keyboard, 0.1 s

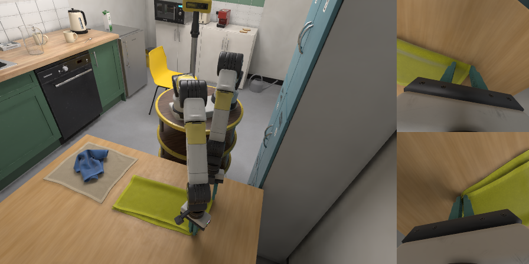R 47 854 420, 0 100 0, -81 0 59, 7. L 112 847 584, -3 97 -26, 99 0 -10, 40. Camera 873, 5 62 78, 100 -8 0

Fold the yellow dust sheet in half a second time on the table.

R> x2 L> f2
